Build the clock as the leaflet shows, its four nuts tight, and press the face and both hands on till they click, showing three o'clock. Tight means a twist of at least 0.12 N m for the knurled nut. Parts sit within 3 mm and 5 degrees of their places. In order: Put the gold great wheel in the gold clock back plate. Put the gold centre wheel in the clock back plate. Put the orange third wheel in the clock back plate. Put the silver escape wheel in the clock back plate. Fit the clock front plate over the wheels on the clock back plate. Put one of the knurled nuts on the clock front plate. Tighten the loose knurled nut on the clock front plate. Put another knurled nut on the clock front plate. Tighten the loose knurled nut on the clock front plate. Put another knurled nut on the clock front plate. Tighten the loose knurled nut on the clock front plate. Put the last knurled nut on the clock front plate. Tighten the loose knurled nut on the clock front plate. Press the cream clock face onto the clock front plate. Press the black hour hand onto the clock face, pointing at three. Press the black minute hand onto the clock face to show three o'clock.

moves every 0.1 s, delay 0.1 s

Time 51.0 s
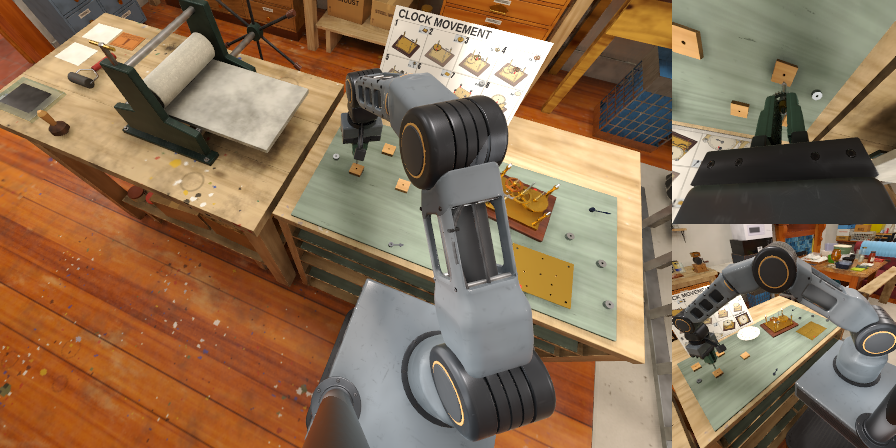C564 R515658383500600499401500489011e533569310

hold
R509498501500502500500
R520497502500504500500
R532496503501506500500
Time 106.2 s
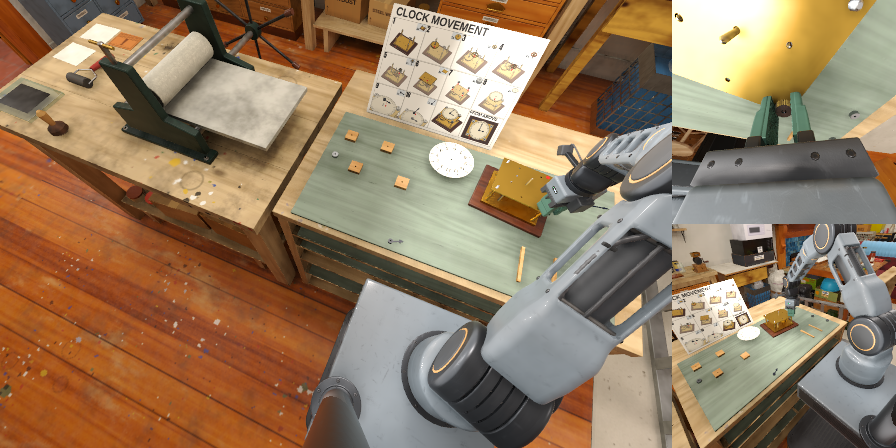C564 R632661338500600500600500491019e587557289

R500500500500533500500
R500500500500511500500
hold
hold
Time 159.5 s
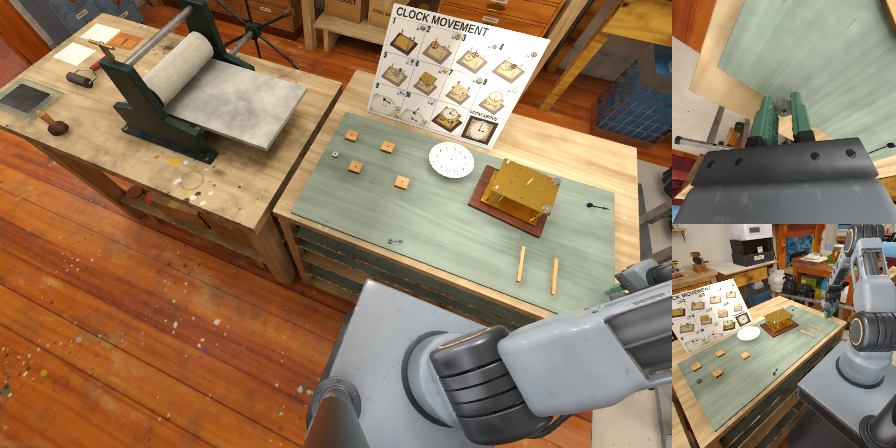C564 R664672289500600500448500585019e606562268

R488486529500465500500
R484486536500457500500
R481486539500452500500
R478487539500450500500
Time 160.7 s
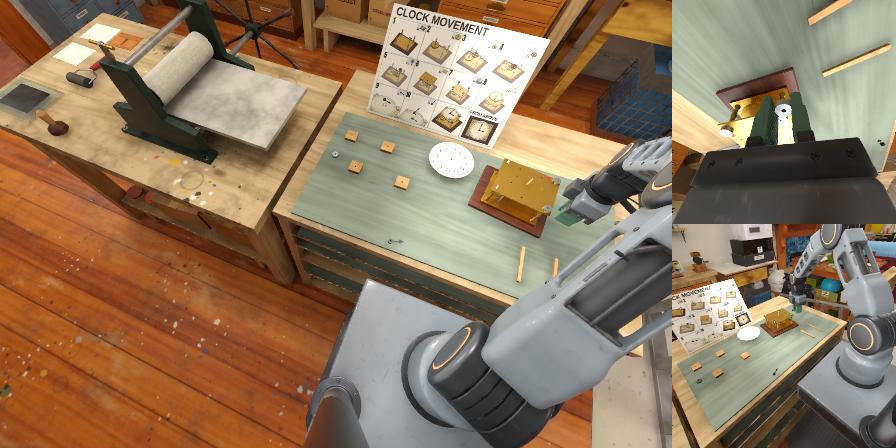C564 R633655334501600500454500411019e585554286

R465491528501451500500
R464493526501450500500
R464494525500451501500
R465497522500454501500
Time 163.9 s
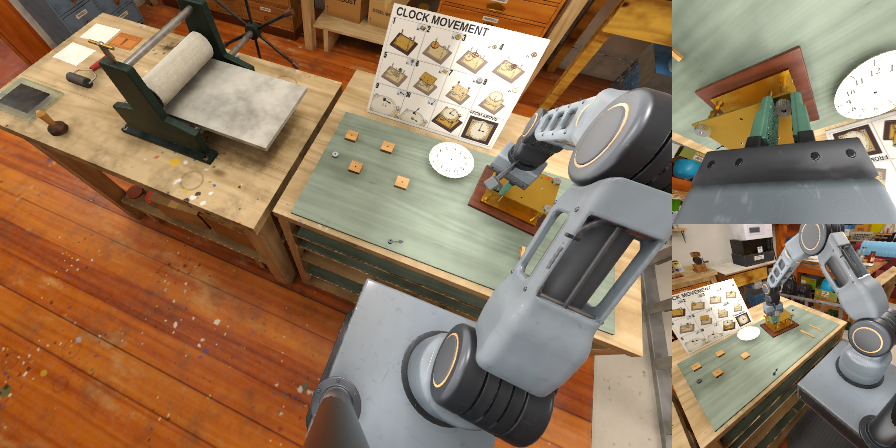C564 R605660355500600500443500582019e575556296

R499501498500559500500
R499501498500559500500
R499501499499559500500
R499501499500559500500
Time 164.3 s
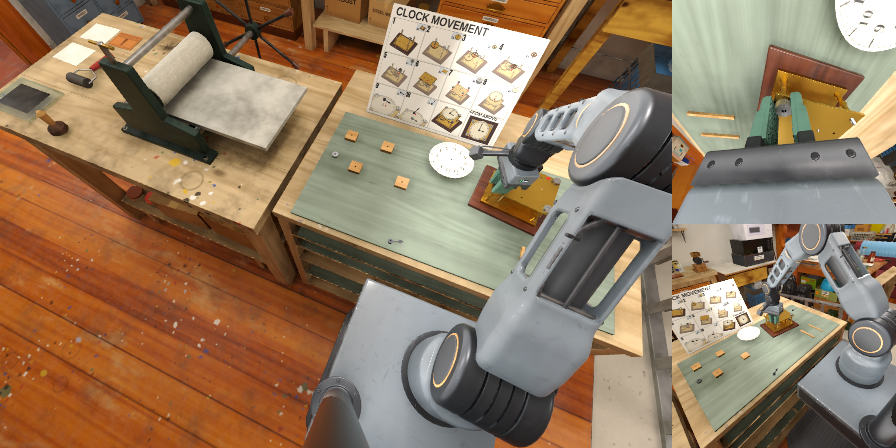C564 R605660354500600500529500596019e575556296

R499501499500558500500
R499502499500558500500
R499502500500559500500
R499502500500559500500
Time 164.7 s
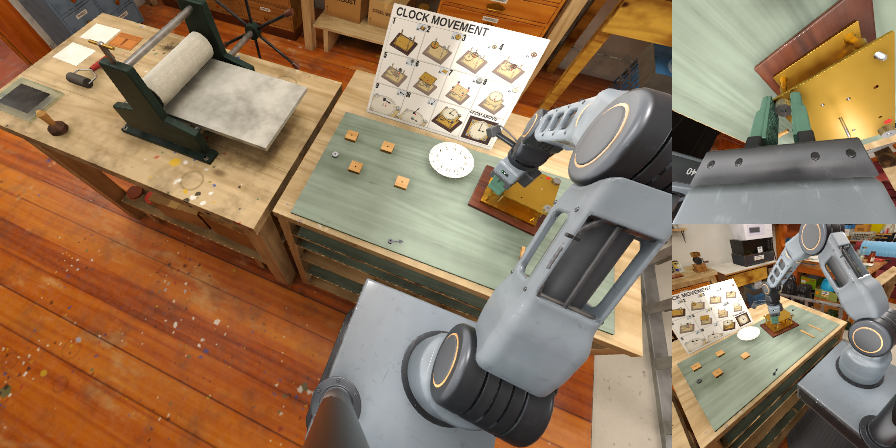C564 R605660354500600500593500538019e575556296

R500502500500554500500
R500502500500534500500
hold
hold
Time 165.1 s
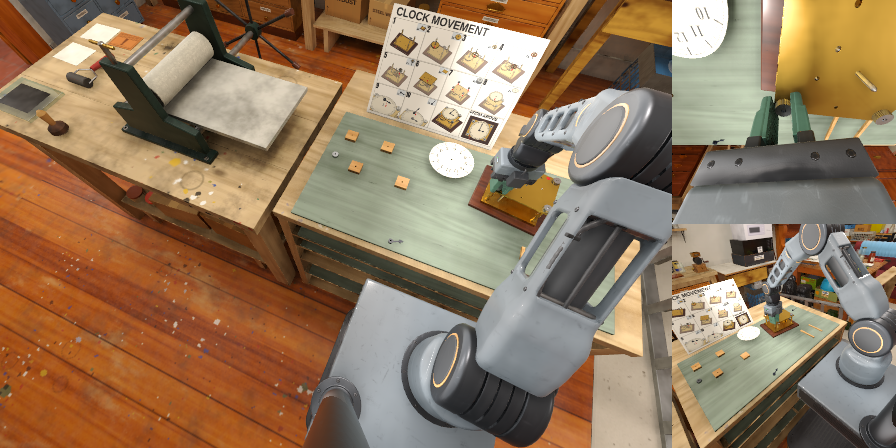C564 R605660354500600500597500475019e575556296

hold
R500501500500497500515
R500501500500490500507
R500501500500471500500
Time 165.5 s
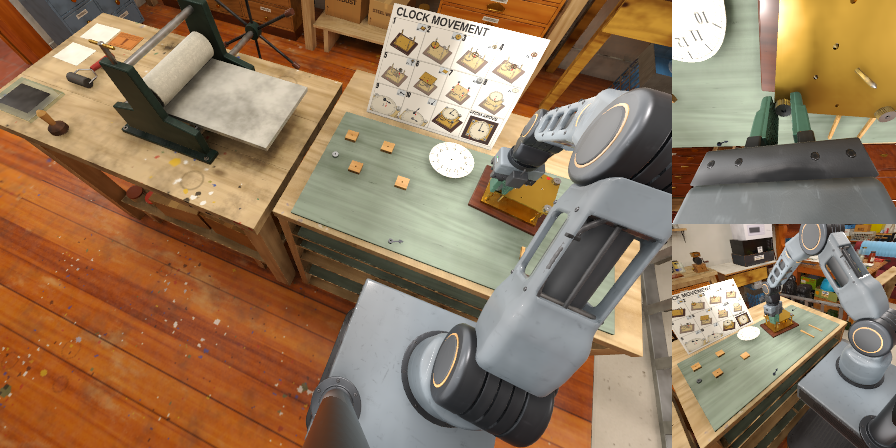C564 R605660354500600500598500478019e575556296

R500501500500451500500
R500501500500442500500
R500500500500441500500
R500499500500441500500
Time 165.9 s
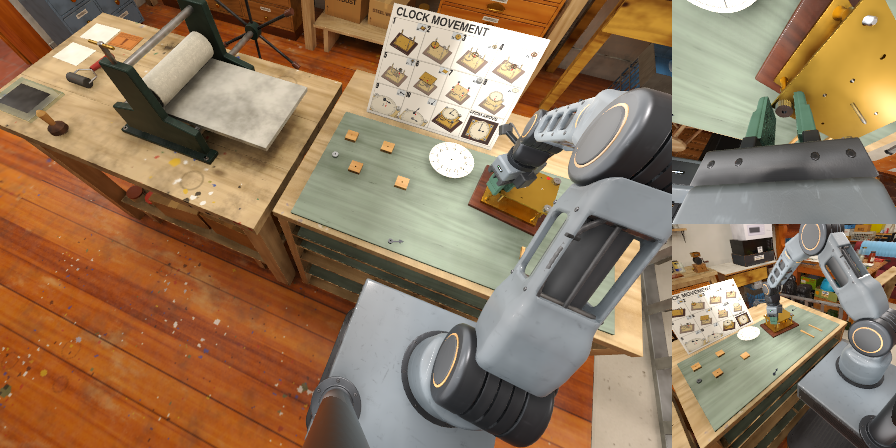C564 R605660354500600500588500548026e575556296

R500499500500441501500
R500500500500441501500
R500500500500441500500
R500500500500442500500
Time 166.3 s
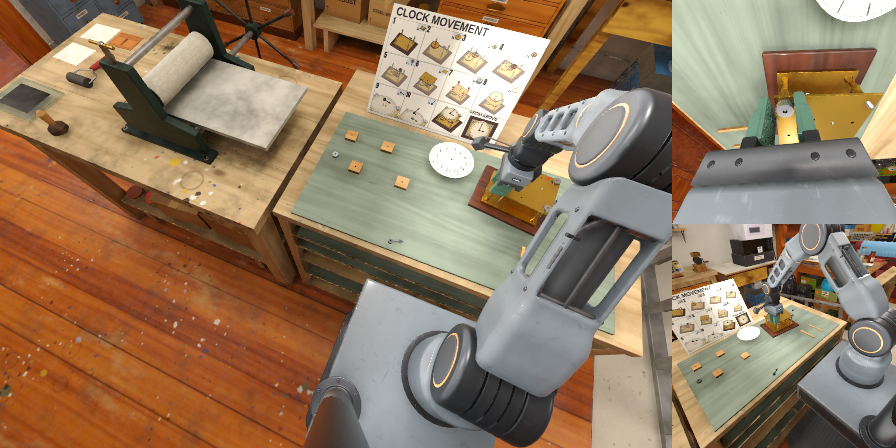C564 R605660354500600500516500599026e575556296

R500500500500442500500
R500500500500441500500
R500500500500441500500
R500500500500442500500
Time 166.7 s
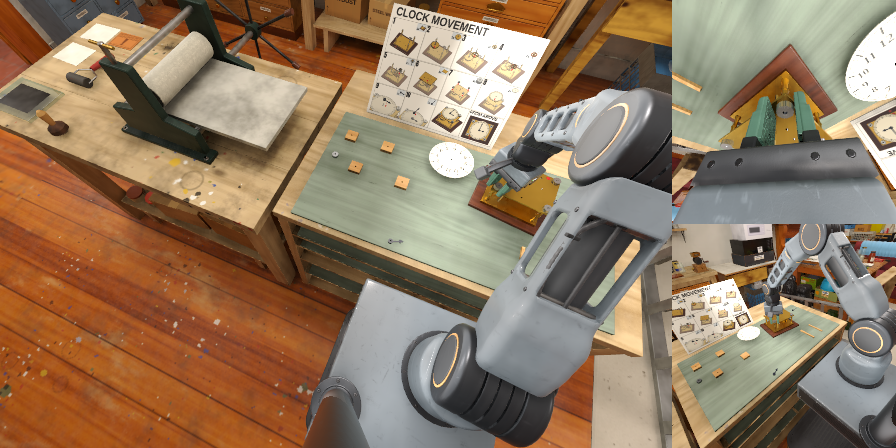C564 R605660354500600500433500574026e575556296

R500500500500441500500
R500500500500441500500
R500500500499441500500
R500500500499441500500
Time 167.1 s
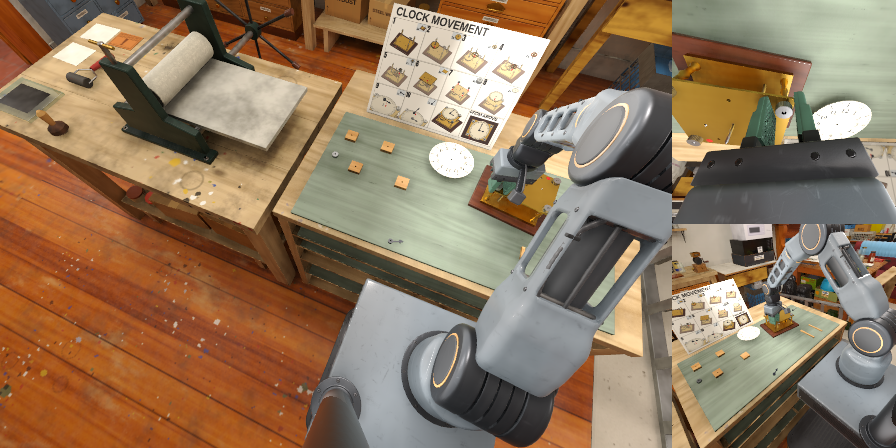C564 R605660354500600500400500494026e575556296

R500500500500442500500
R501499500500442500500
R501499500500441500500
R500500500500441500500
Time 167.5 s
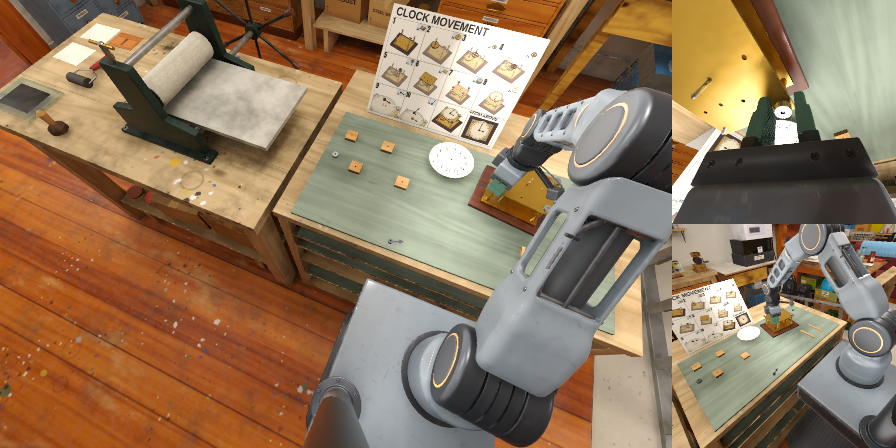C564 R605660354500600500443500418026e575556296

R500500500500442500500
R500500500500442500500
R500500500500446500474
R500500500500469500500
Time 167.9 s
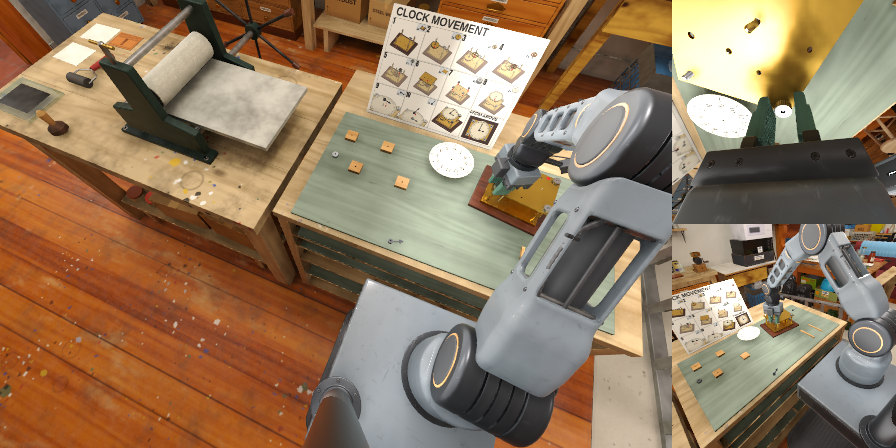C564 R605660354501600500527500404026e574556296

R500500500500497500500
R500500500500527500500
R500501500500549500500
R500501499500557500500
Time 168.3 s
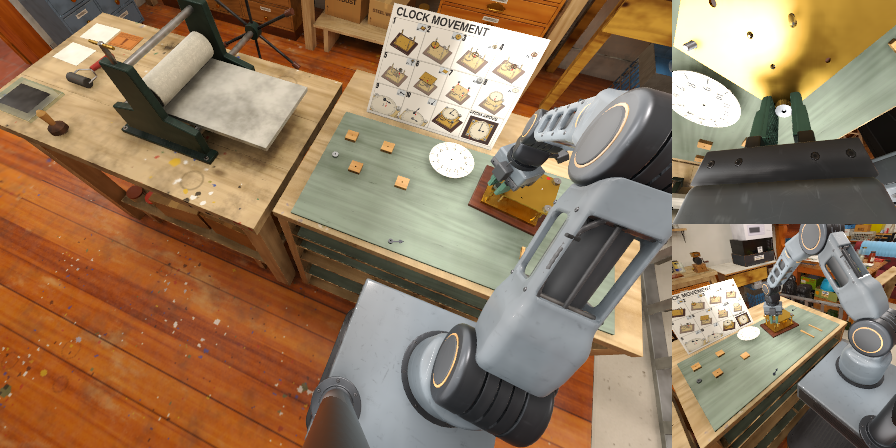C564 R605660354501600500516500401019e575556296

R500501499500558500500
R500501499500559500500
R500501499500559500500
R500501499500559500500
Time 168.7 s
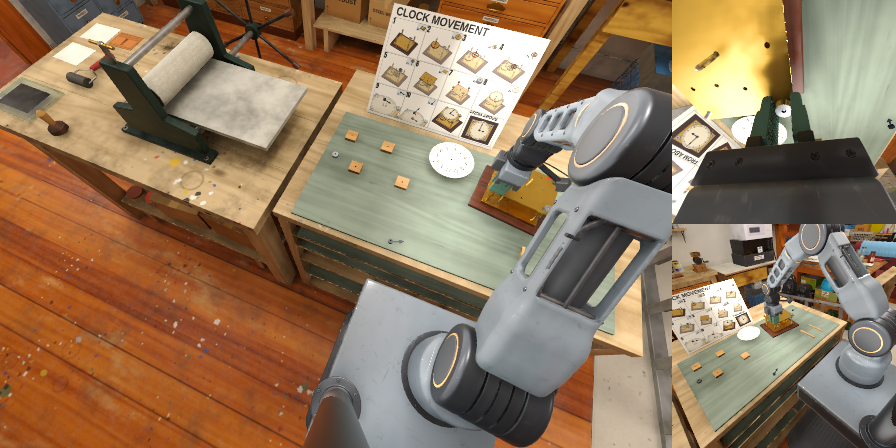C564 R605660354501600500433501426018e574556296

R500501499500559500500
R500501499500559500500
R500501499500559501500
R500501499500558500500
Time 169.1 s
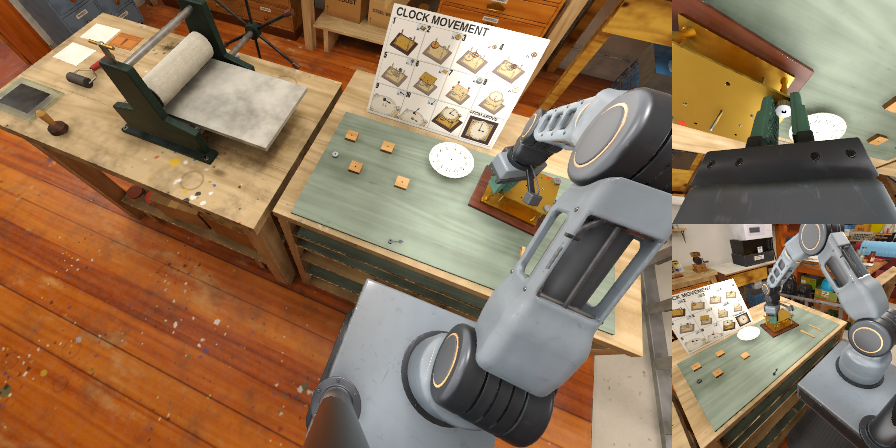C564 R605660354500600500400500506018e575556296

R500501499500558500500
R500501499500559500500
R500501499500559500500
R500501499500559500500
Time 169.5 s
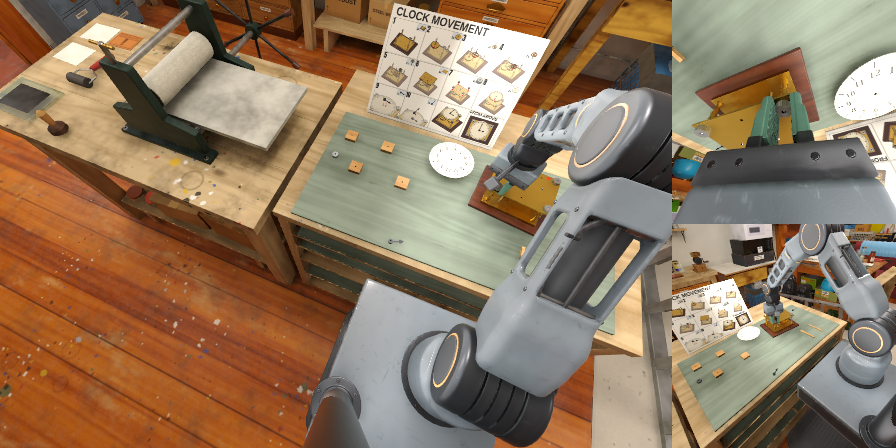C564 R605660354500600500443500582018e575556296

R500501499500559500500
R500501499500559500500
R500501499500558500500
R500501499500558500500
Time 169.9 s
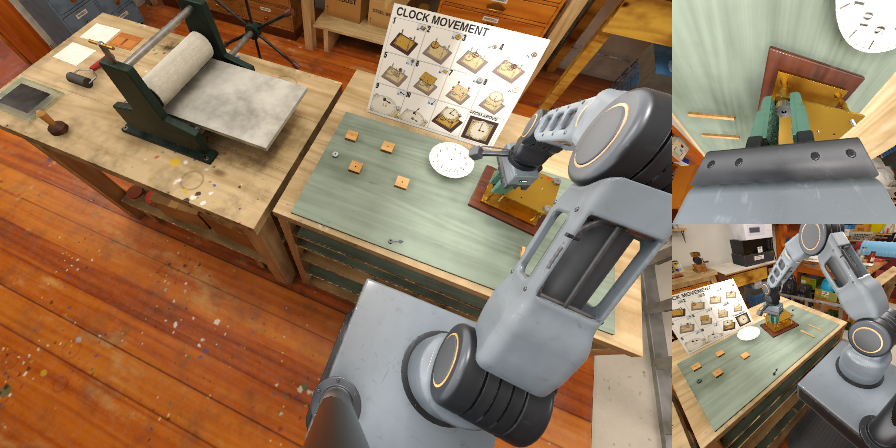C564 R605660354500600500528500596018e575556296

R500501499500559500500
R500501499500559500500
R500501499500559500500
R500501499500559500500
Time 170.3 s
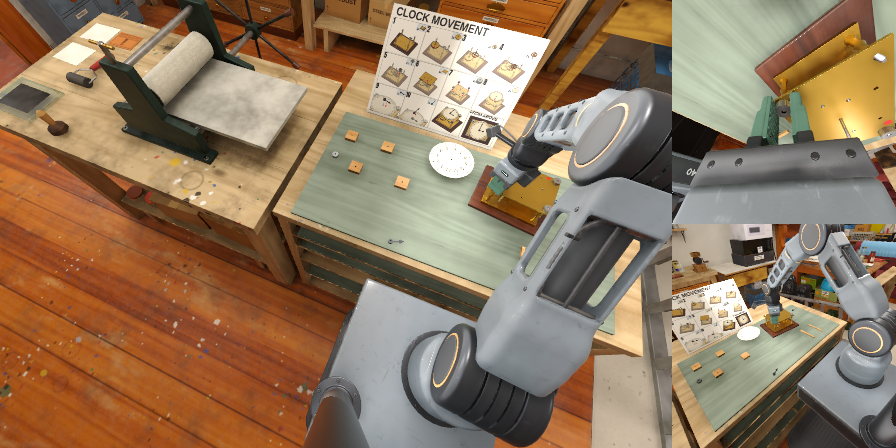C564 R605660354500600500593500538018e575556296

R500501499500555500500
R500501499500534500500
hold
hold
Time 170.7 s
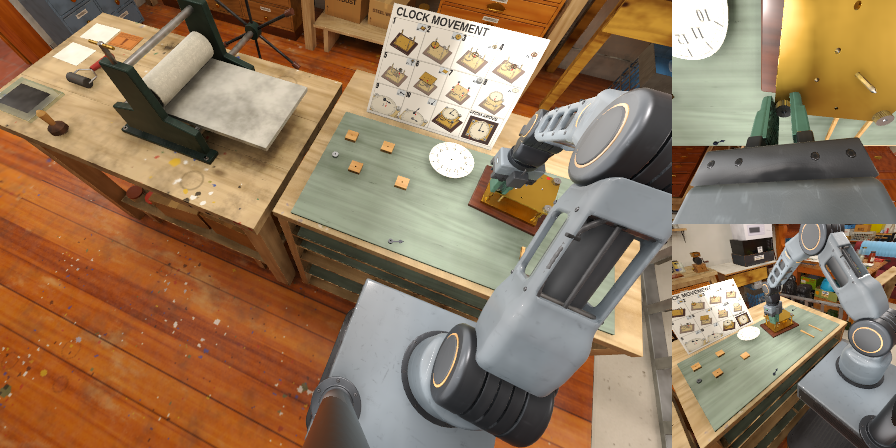C564 R605660354500600500597500476018e575556296

R500501499500500500500
hold
R500501499500499500514
R500501499500496500508
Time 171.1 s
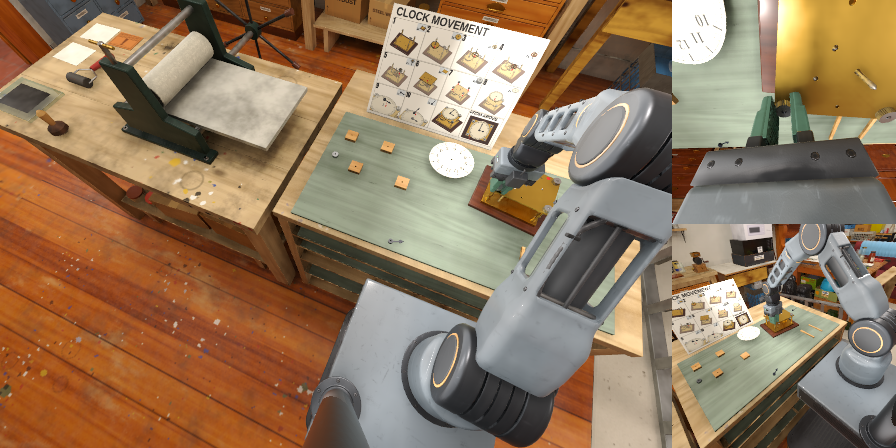C564 R605660354500600501597500474018e575556296

R500501499500490500500
R500501499500471500500
R500500500500451500500
R500500501500443500500
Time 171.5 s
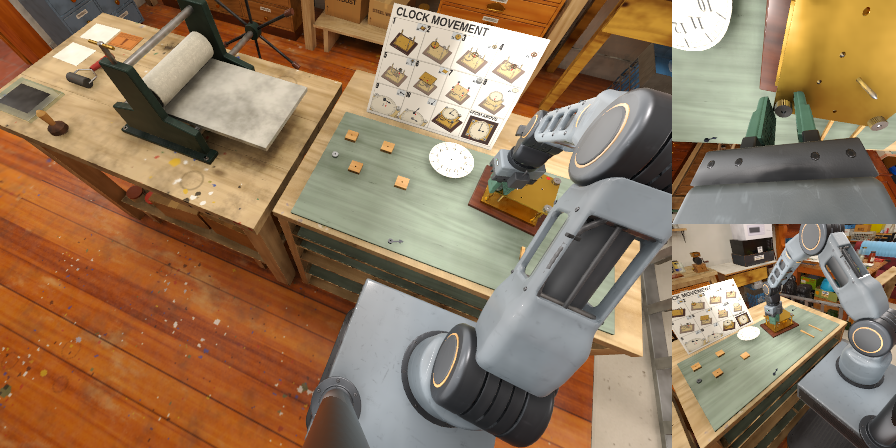C564 R605661354500600500600500506026e575556296

R500500501500442500500
R500499500500441500500
R500499500500441500500
R500500500500441500500
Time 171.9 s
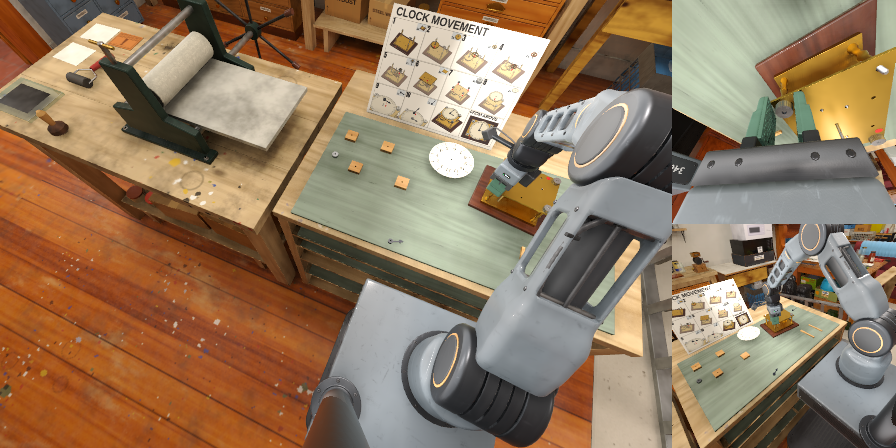C564 R605660354500600500558500582026e575556296

R500500500500441500500
R500500500500441500500
R500500500500442500500
R500500500500442500500
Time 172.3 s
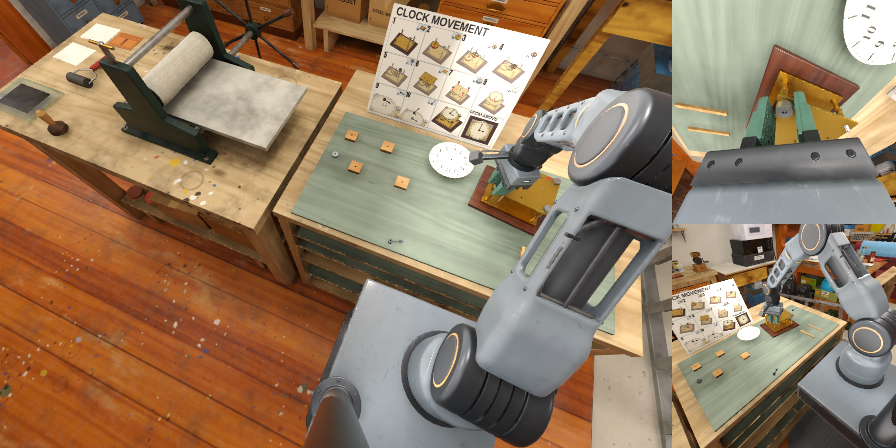C564 R605660354500600500472500596026e575556296

R500500500500441500500
R500500500500441500500
R500500500499441500500
R500500500499441500500
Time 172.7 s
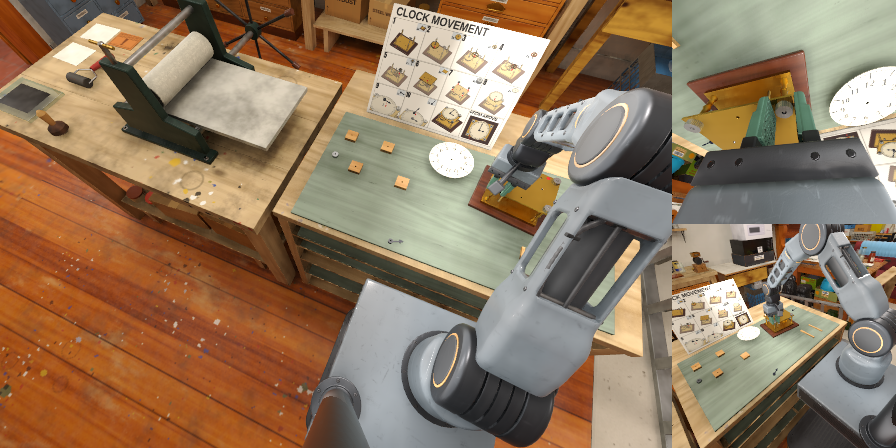C564 R605660354500600500407500538026e575556296

R500500500500442500500
R500500500500442500500
R500500500500441500500
R500500500500441500500
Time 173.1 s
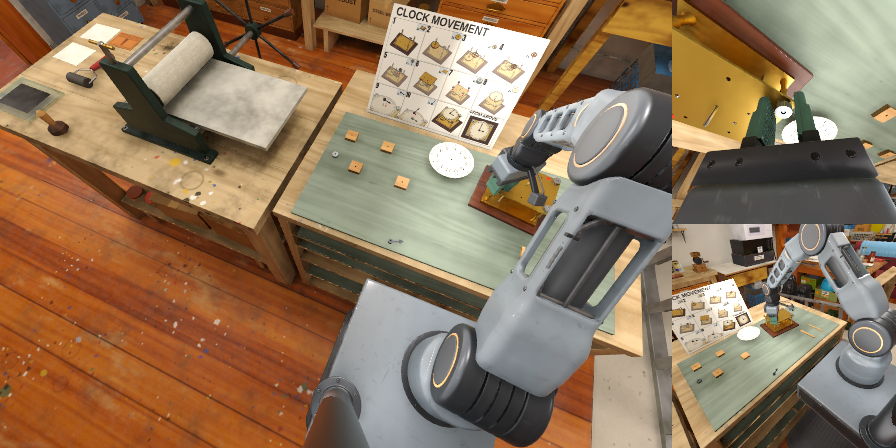C564 R605660354500600500413500451026e575556296

R500500500500442500500
R501500500500441500500
R500500500500441500500
R500500500500442500500
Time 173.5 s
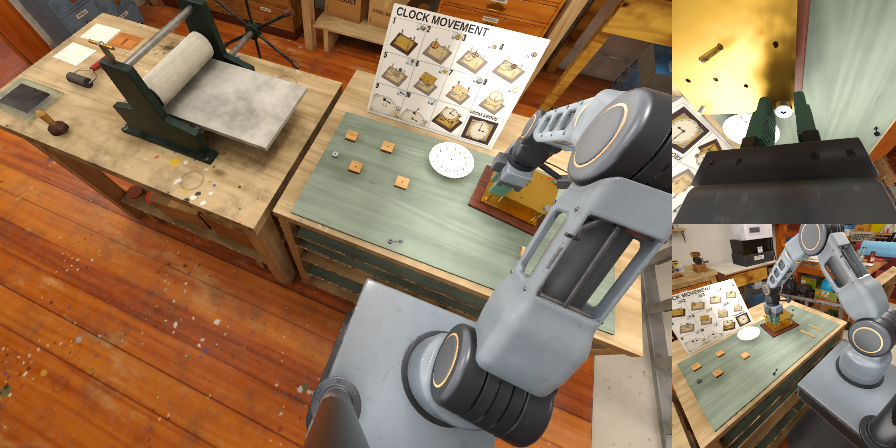C564 R605661354500600500484500401026e575556296

R500500500500446500474
R500500500500469500500
R500500500500497500500
R500500500500527500500
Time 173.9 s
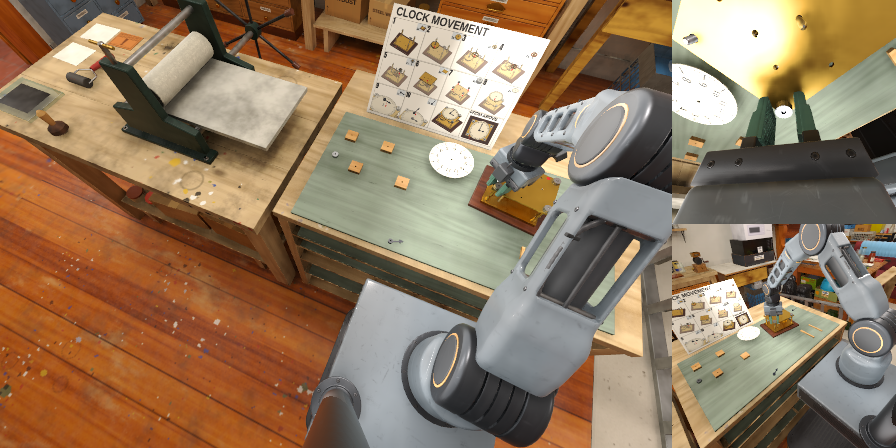C564 R605661354500600500542500409026e575556296

R500500500500549500500
R500500500500557500500
R500500499500558500500
R500500499500559500500
